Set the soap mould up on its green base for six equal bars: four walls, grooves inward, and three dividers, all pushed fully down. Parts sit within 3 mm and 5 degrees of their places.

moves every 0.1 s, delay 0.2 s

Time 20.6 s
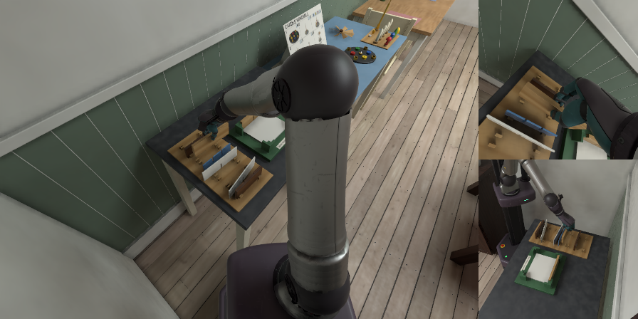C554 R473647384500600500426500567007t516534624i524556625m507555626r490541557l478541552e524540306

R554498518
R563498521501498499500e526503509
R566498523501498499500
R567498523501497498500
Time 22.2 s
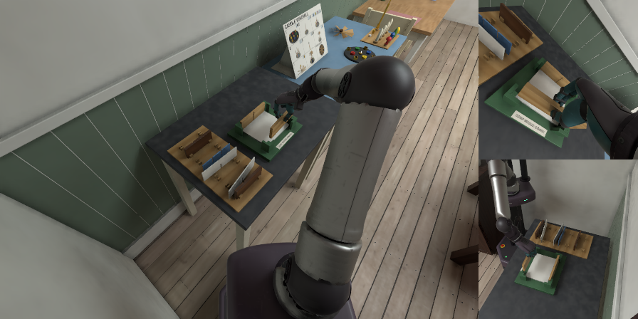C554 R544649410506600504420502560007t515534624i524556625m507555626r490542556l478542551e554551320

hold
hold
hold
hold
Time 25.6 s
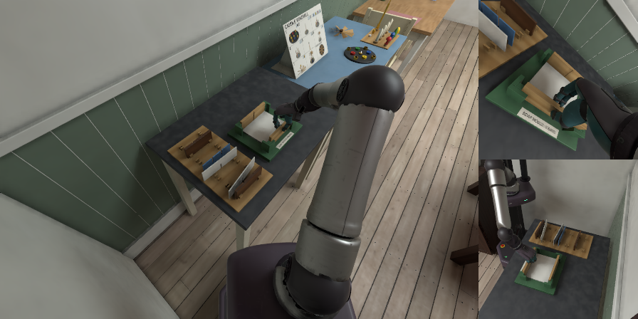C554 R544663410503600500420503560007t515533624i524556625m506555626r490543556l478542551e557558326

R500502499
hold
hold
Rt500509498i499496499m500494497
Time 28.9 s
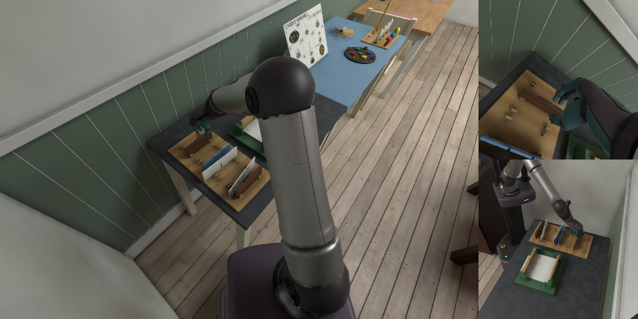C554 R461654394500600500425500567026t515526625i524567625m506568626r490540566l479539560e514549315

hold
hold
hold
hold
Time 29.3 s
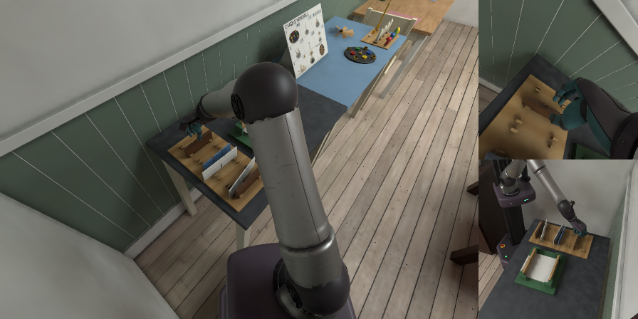C554 R456657393500600500426500567026t515526625i524567625m506568626r490540566l479539560e510551315

hold
hold
R502499499
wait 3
R500506500500501500500
R500514500
R500520500
R501520499500501501500
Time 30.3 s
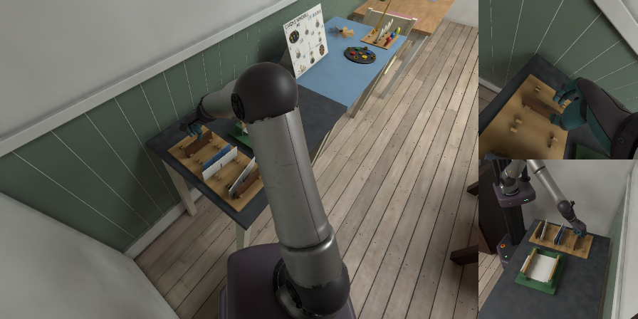C554 R456658393500600500426500568026t515526625i524567625m506568626r490540566l479539560e510551316

R501518499
R501516499
R501510499
hold
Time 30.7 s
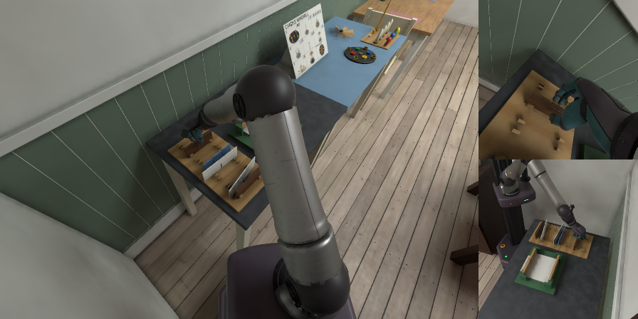C554 R456666393500600500427500568026t515526625i524567625m506568626r490540566l479539560e511554319

hold
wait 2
Rt500506500i500495500m500494500
hold
Rt500506500i500494500m500494500
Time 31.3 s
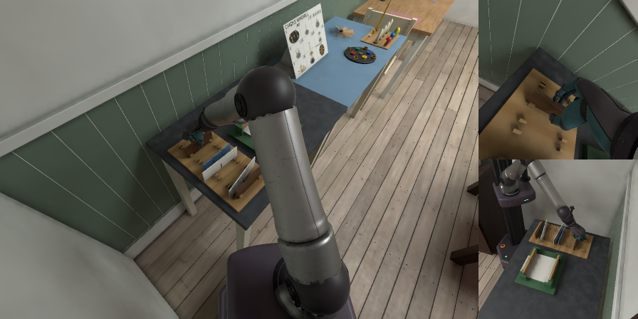C554 R456668393499600500427500568026t515526625i524567625m506567626r490540566l479539560e512556321

Rt500506500i500494500m500494500
Rt500506500i500494500m500494500
Rt500506499i500494499m500494499
Rt500505498i499498499m500497498
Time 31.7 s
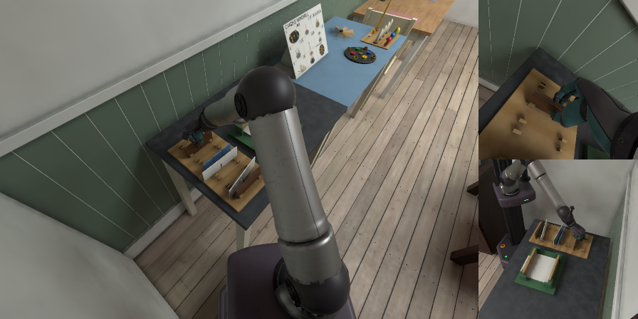C554 R456668393499600500427500568012t515533625i524560626m506560626r490540566l479539560e512556321

Rt501512496i499496498m500495497r500500498l500500498
Rt502518494i498493498m500492496r500500497l501500497
R501499499t502519493i498491497m499491496r500500497
R501496499r500500497l501501497
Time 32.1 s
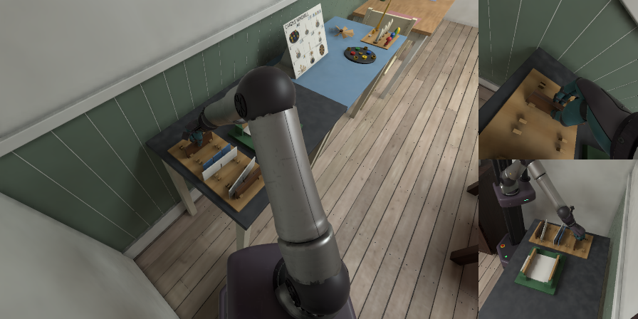C554 R456668393500600500427500568008t515535625i524558625m506558626r490540565l478539559e512556321

R501490499m499490496r500500497
R501482499r500500497l500500498
R501475499r500500497l500500498
R501468499
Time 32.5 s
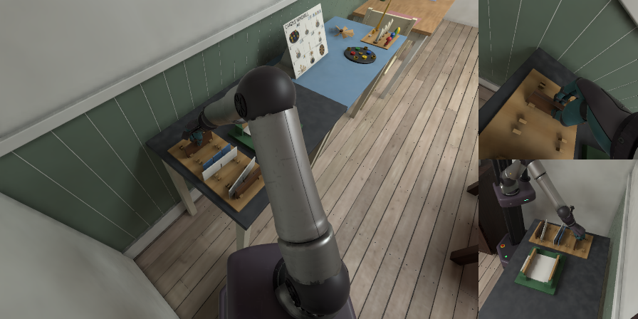C554 R456667393499600500427500568007t515536624i524557626m506558626r490540562l479540555e512555321

R501461499r500501497l500501498
R501460499
R501465499
R501477499r499501499l500501499
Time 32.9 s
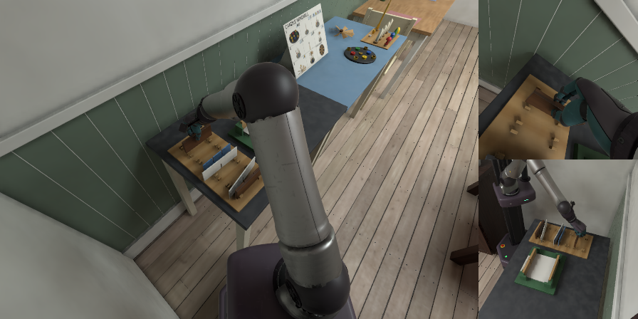C554 R456657393499600500427500568007t515536624i524557626m506558626r491540559l479540553e511551315

hold
R501495499
R501498499r500501499l500500499
hold
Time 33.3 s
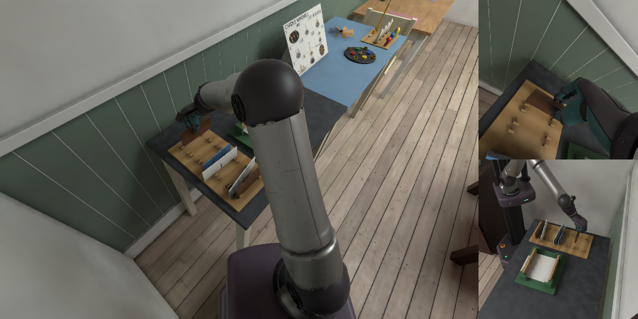C554 R456647393499600500427500568007t515536624i524557626m506558626r490541557l478541552e511547311

hold
R507499500500505499500
R515499502500511499500
R527498504500520499500
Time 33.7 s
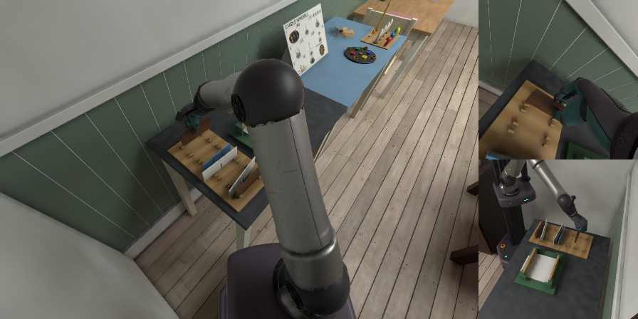C554 R456647393500600500428500569007t515536624i524557626m506558626r490542556l478541551e510547310

R537498506501527499500e481495479
R544498507501532499500e473498476
R547498508501535498500
R549498508500536498500
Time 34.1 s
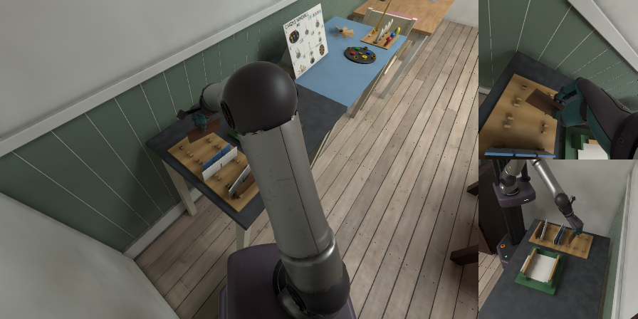C554 R465647395501600500446501584007t515536624i524557626m506558626r490542556l478541551e507545306

R549498508500537498500
R550497509501537498500
R550497509501537498500
R549497509501537497500
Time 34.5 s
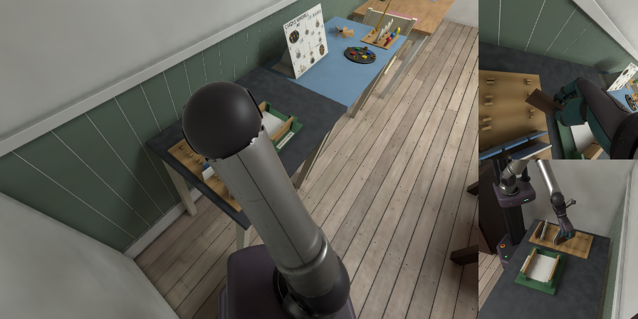C554 R482647398502600499488502599007t515536624i524557626m506558626r490542556l478541551e495547298

R548497508501536497500
R547497508502535497500
R546498507502534498500
R539501506501530498500e477538513
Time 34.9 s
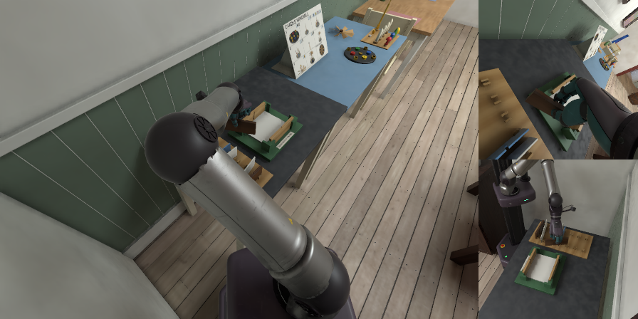C554 R499646402504600498532500595007t515536624i524557626m506558626r490542556l478541551e481557295

R532504505501524498500e483534514
R520509503500514498500e489525512
R511513501500507499500
R504511499
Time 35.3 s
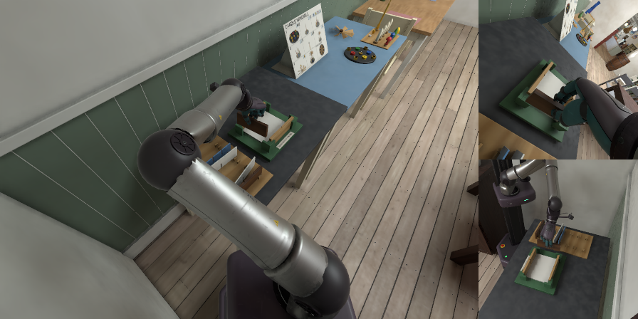C554 R513648404505600498563498577007t515536624i524557626m506558626r490542556l478541551e472571300

hold
hold
hold
R502501502501499501500
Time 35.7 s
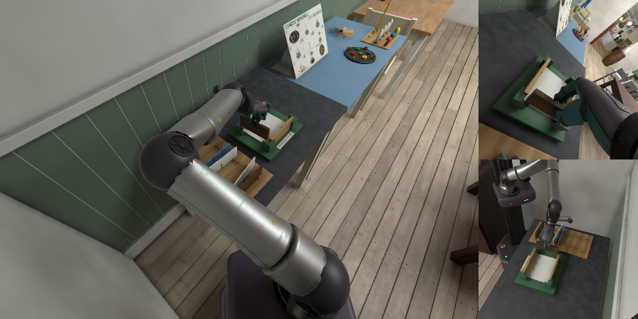C554 R514651404506600498565498576007t515536624i524557626m506558626r490542556l478541551e472573301

R504504504
R505505504501499501500
R504505502
R502504501
R501504500
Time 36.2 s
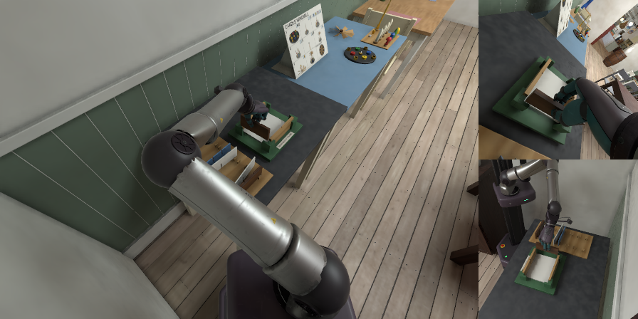C554 R515652406505600499564498577007t515536624i524557626m506558626r490542556l478541551e472573302

R500503501
R499502501
Rt501517494m499490495r500501500
R499501500
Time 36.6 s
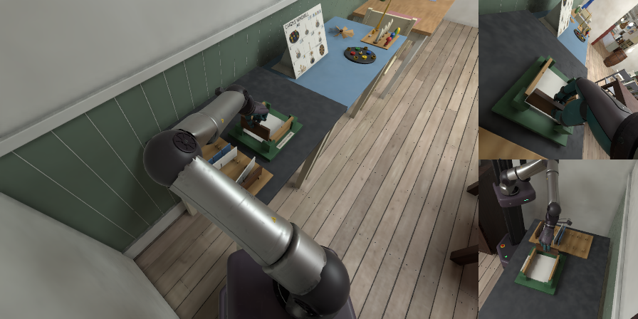C554 R515654406505600499564498577007t515536624i524558626m506558626r490542556l478541551e472574303

R500502499501500501500
R501504499
R502504498502500502500
R502504497502500502500
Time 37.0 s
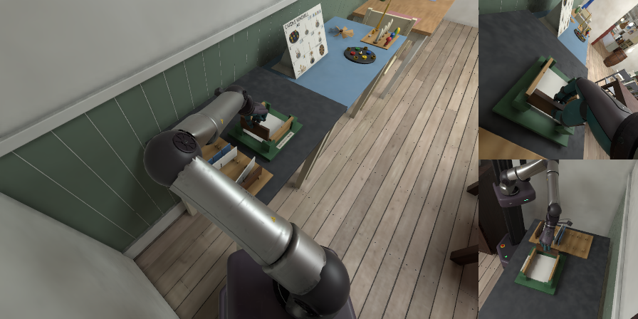C554 R514654407505600499564497577007t514536624i523557626m505557626r490543556l478541551e472574304

R502502498502500502500
hold
R501499499
hold
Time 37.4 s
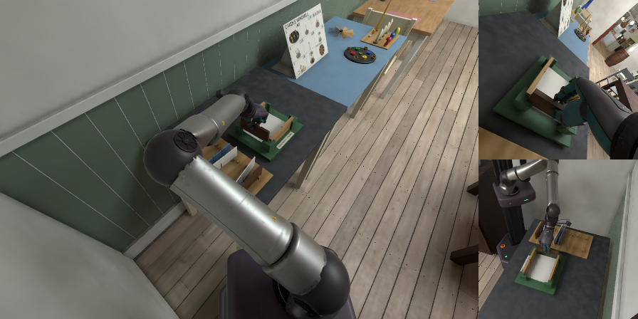C554 R515656406503600501564497577007t514536624i523557626m505557626r490543556l478541551e472574303

hold
R502503498501500502500
R502508496502499504500
R502513496
R501515497
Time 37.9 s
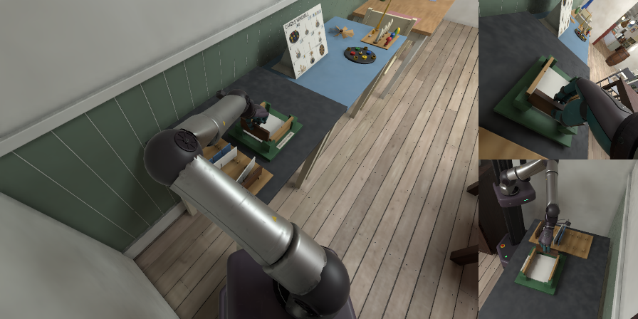C554 R515657406501600502564497577007t514536624i523557626m505557626r490543556l478541551e473573303

R501515499
R501514499
R501511499
R501509499
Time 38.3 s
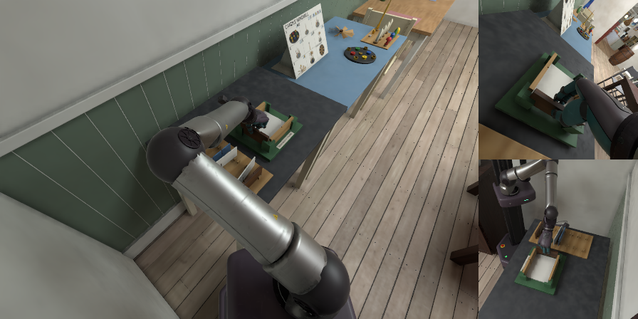C554 R515662405499600503564498577007t514536624i523557626m505557626r490543556l478541551e474573304

R501506499
hold
hold
Rt501513496i499493498m500493497
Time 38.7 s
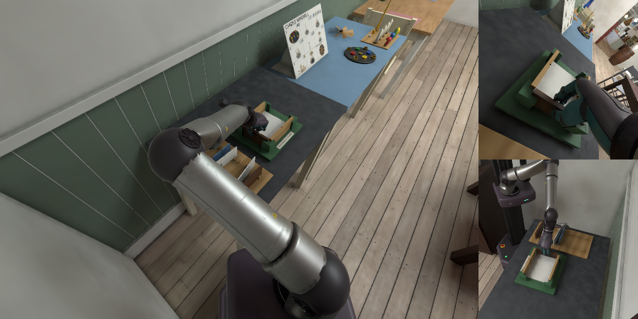C554 R515665406499600504564498577007t514536624i523557626m505557626r490543556l478541551e473575306

Rt500504499i500498499m500498499
Rt500499500i500501500m500501500
Rt500497500i500503500m500503500
Rt500496500i500505500m500505500
Rt500491500i500509500m500510500r500498503l500499504
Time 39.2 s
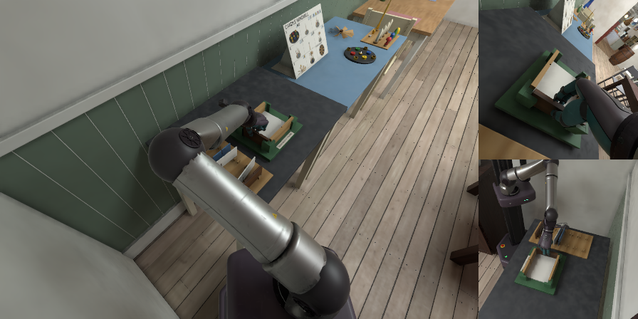C554 R515665406499600504564498577009t514534625i524558626m505558626r490543556l478541551e473575306

Rt501494500i500507500m500507500r500497504l500499503
Rm501504500r500500505l501498506
Rr500499504l501500503
Rr500500502l500500503
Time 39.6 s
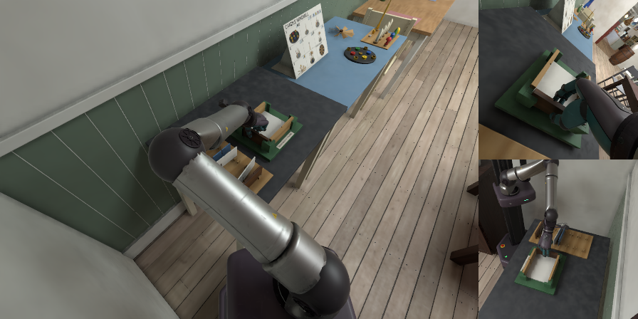C554 R515666405499600503564498577025t515526625i524567626m505567626r490541559l478540554e473575306

R501497499r500500502l500500502
R501487499r500500502
R501476498500501500500r500500502
R500468493498505500500r500500502l501500501
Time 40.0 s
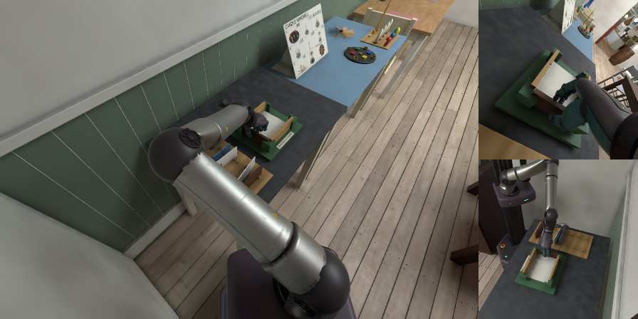C554 R515666405499600503564498577027t515526625i524568626m506568626r490541563l478540558e473575306

R500467485497511499500r500500502
R499476473497521499500e479515478
R498488463498530500500e472525475
R498497456499535500500e472530476
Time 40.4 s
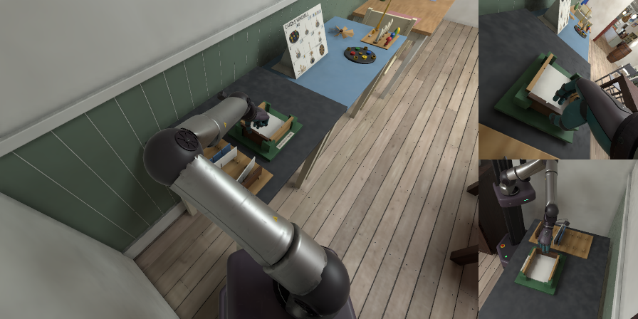C554 R514655402499600501570499572027t515526625i524568626m506568626r490541566l479540559e470573300

R498499455499536500500e477527478
R499500454499537500500
R499500454499537500500
R499500453499537500500
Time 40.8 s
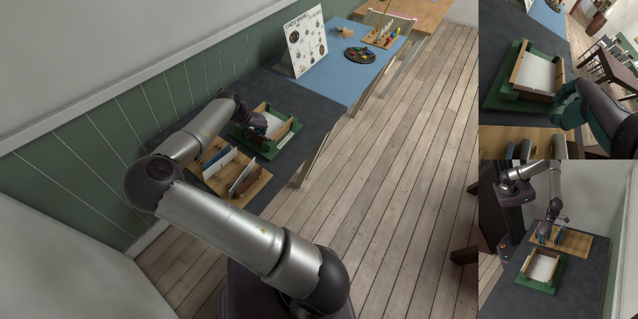C554 R514653388499600500593500538027t515526625i524568626m506568626r490541566l479540559e462583291

R499500453499537500500
R498500453499537500500
R498500454499537500500e494510492
R499500454499537500500
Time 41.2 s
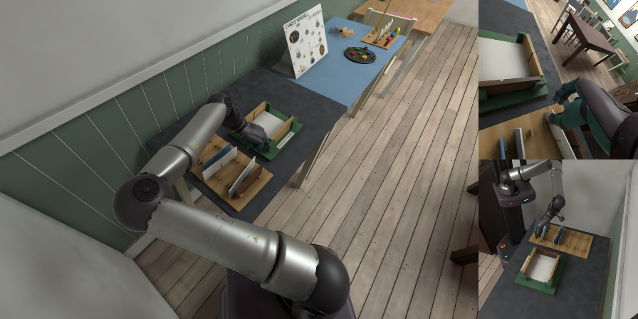C554 R513653372500600501600500494027t515526625i524568626m506568626r490541566l479540559e459587286

R499501456499536500500
R499503460499532500500
R499505466499527500500
R500509476500519500500
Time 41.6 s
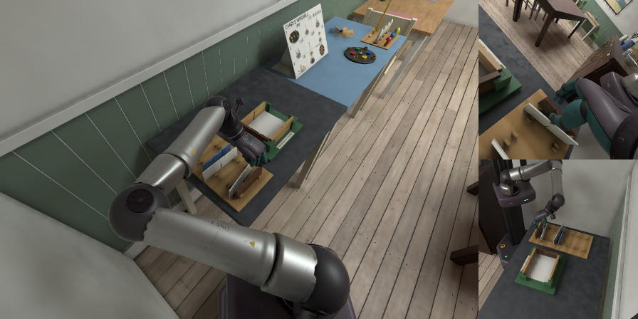C554 R512653358500600501590500456027t515526625i524568626m506568626r490541566l479540559e458588284

R501513485500512501500
R501511493
hold
R501501498
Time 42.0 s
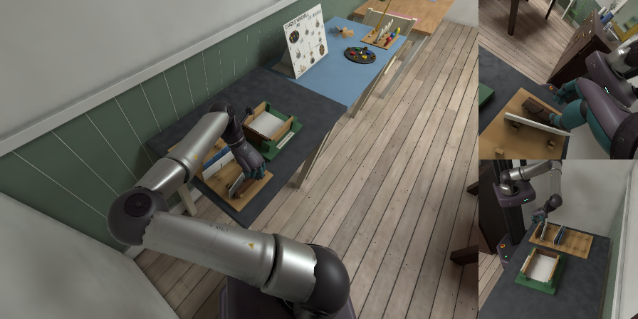C554 R511656349500600501575500434027t515526625i524568626m506568626r490541566l479540559e457590283

hold
hold
R502500499501500502500
R502501499503500503500
R503501499505500505500e500497496
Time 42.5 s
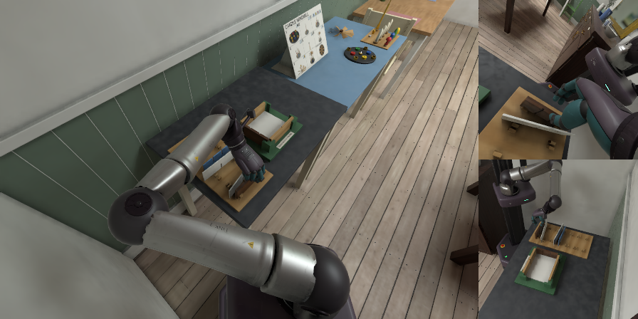C554 R511657348499600500574501433027t515526625i524568626m506568626r490541566l479540559e457590284

R503502499506500506500
R503502499506500507500
R503502499506500507500
R503501499506500506500
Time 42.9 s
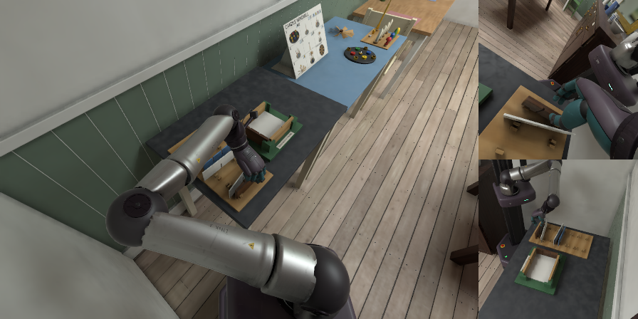C554 R512658348494600505574507433027t515526625i524568626m506568626r490541566l479540559e457589283

R503502499506500506500
R502505498
R502508498
R501510499501500501500
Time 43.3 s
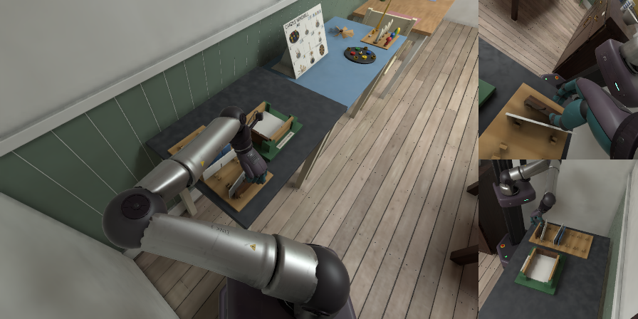C554 R512659348487598512573518434027t515526625i524568626m506568626r490541566l479540559e458586281

R501510500
R501510499
R501511499
R501511499
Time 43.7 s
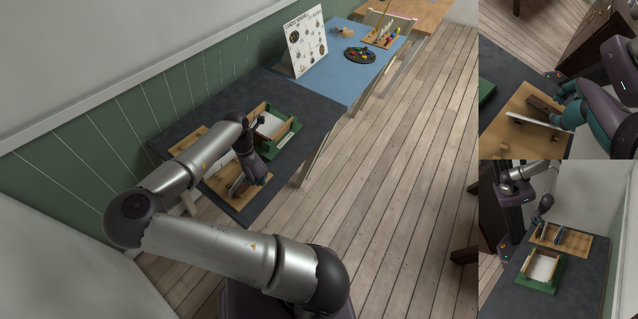C554 R512663348484598514572521434027t515526625i524568626m506568626r490541566l479540559e458586282

R501510499
R501506499
hold
hold
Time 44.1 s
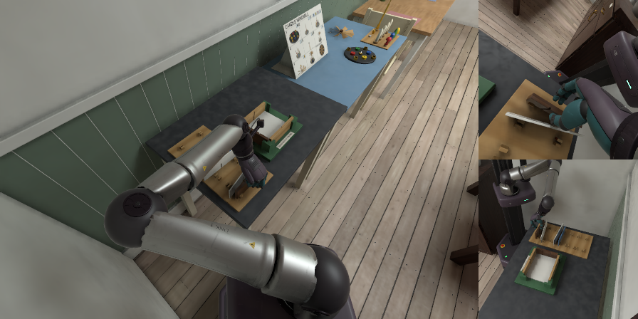C554 R512666348484598514572521434027t515526625i524568626m506568626r490541566l479540559e457588282

hold
Rt500506500i500494500m500494500
hold
Rt500506500i500494500m500494500
Rt500501500i500494500m500494500
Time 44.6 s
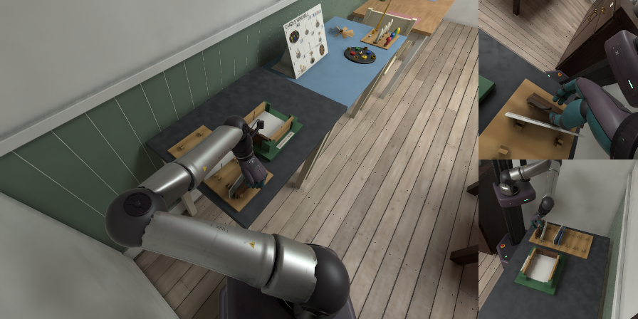C554 R512667348484598514572521434021t515529625i524564626m506564626r490541566l479540559e457588282

Ri500494500m500494500
Ri500494499m500494499
Ri500494499m500494499
Ri500494500m500496500
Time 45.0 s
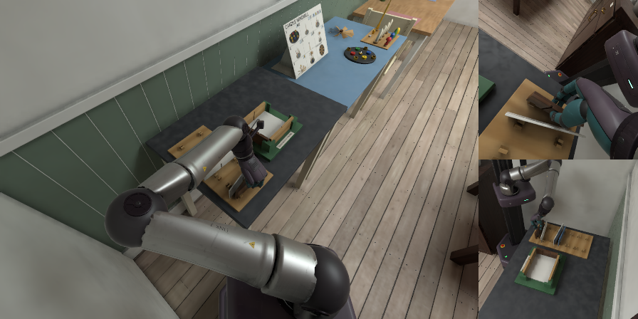C554 R512667348484598514572521434012t515531625i524557626m506557626r490541566l479540559e457588282

R501496499t501510497i499498499m500498498r500500499
R501489499t501518495i498497498m499496497r500500497l500500498
R501481499499500499500t502522493i498494496m499494496e501495497
R500474499497500497500t502518494i498492496m499492496r500500497l500500497e500497497
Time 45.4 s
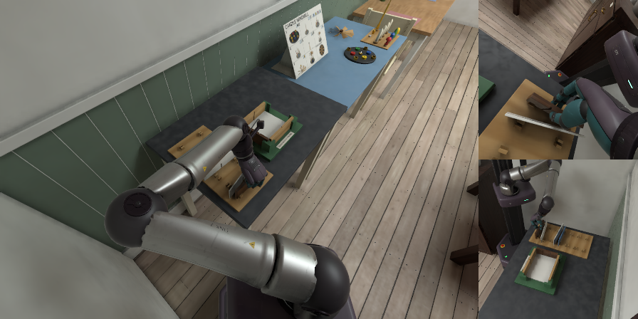C554 R512666348484598514572521434009t515531625i524554626m507555625r490541566l479540559e457588282

R500468500494500493500i498490496m499490495r500500497
R499461501491500490500r500500497l501501498
R500461501490500490500r500500497l501501498
R500467501492500492500
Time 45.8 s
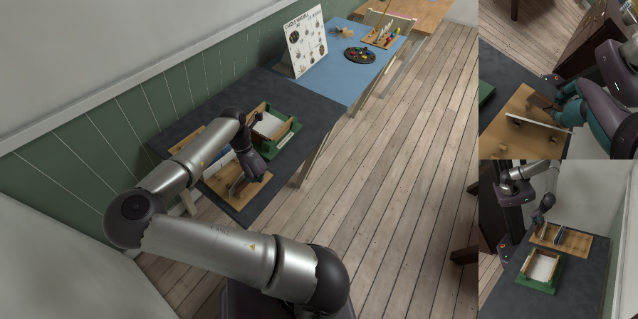C554 R512657348490599510574514434007t515534624i524556625m506556625r490541561l479540556e457587281

R501479500495500494500r500501497l500500498
R500489499
Rr499501498l500500498
hold
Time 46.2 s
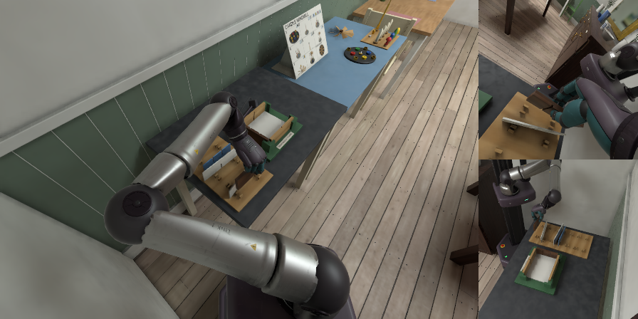C554 R512647348500600501574501433007t515533624i524555625m506555625r491541558l479541553e458585283

hold
R505500508499496500500t501517495r500501499l500501499
R508499519499491501500
R514499535499483501500
R518499548499476501500e509502528
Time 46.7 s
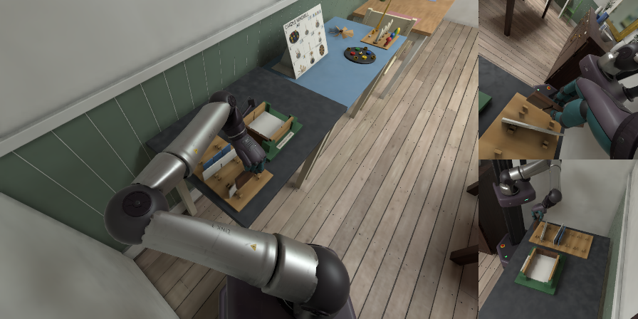C554 R513646350500600500576500435007t515533624i524555625m506555625r490542557l478541551e459585285

R523499559498470501500e512503534
R525499565498467501500
R527498568498465501500
R527498569499465501500
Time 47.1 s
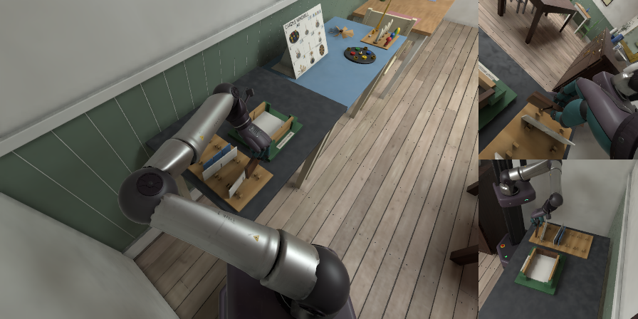C554 R519646367499600497592500460007t515533624i523555625m506555625r490542556l478542551e463585297

R527498570499465502500
R527498570499465502500e529496540
R527498570499465503500e533497540
R527498570499465503500
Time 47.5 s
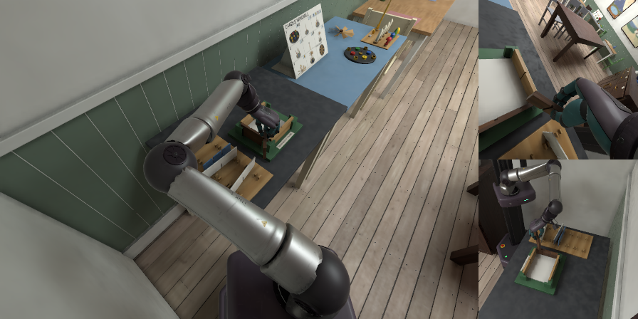C554 R527646389499600494600501496007t515533624i523555625m506555625r490542556l478542551e470584307

R526499570499465503500
R526498569499465503500
R525498566500466504500
R524498561500469504500
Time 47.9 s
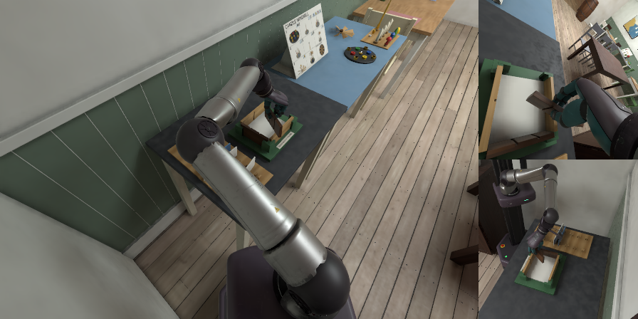C554 R536646417499599490591505542007t515533624i523555625m506555625r490542556l478542551e487582326

R521500551500474504500
R516503540500479503500
R510509525501487502500
R505513512501493501500
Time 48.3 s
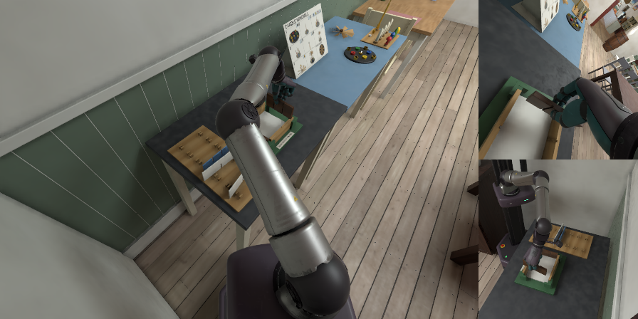C554 R544646437499599488570510571007t515533624i523555625m506555625r490542556l478542551e506584337

R501512503
hold
hold
hold
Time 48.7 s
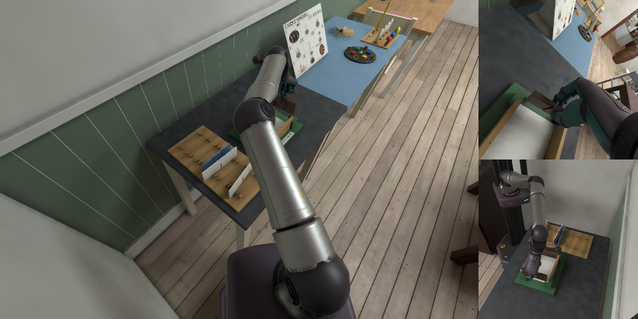C554 R546649442499599488563510577007t515533624i523555625m506555625r490542556l478542551e509586339

R501499499
hold
R499501498500501500500
R497503497500502500500
R496505496500502500500
R498504497
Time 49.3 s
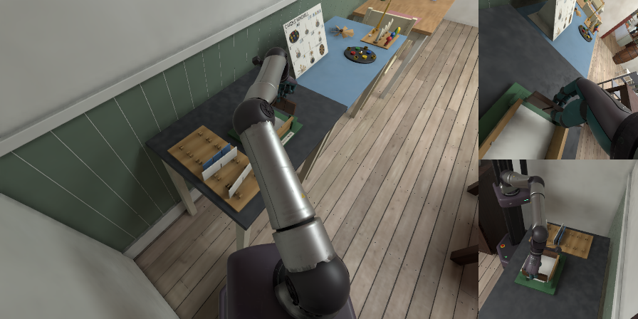C554 R545650442499599488563510577007t515533624i523555625m506555625r490542556l478542551e509586339

R500504498500501499500
R501504499
R499503500
R499502500
